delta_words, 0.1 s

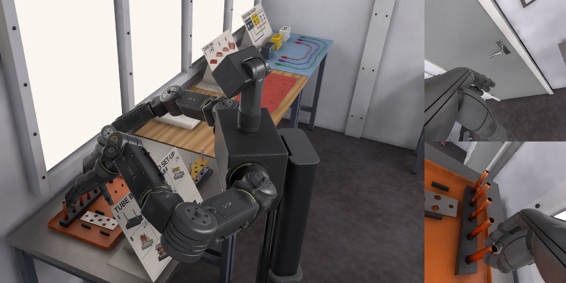R -437 1119 1475, 0 100 0, -82 0 -57, 7, tips 13 27 104, 20 47 106, 5 47 105, -8 34 52, -18 33 48. L -285 773 909, 0 100 0, 99 0 12, 81, tips 13 10 103, 18 -89 104, 3 -90 105, -11 -90 102, -24 -88 86. Base. Camera 2071, 2 53 85, 100 -4 0

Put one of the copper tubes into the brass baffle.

R up 2 away 1 close 7t501507498i499496499m500497499r500500499l501500499 L right 0 tipaway 0 B500500500
